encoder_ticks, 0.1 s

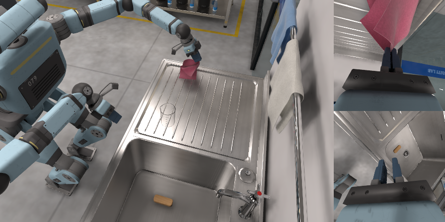R joints 99 39 -94 122 -120 78 23, 557 -119 1035, 61 11 -79, 74 -45 50, 17. L joints 98 50 -102 77 82 -56 33, 791 423 996, 54 -5 -84, 0 100 -6, 2. Torso joints 217. Camera 944 -663 1831, -19 62 -76, 96 29 0
3177,2490,978,3442,683,2932,2309,17,3166,2614,888,2929,2985,1412,2422,2,217

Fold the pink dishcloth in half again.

3176,2491,978,3442,682,2932,2309,17,3161,2619,897,2924,3001,1419,2412,0,217
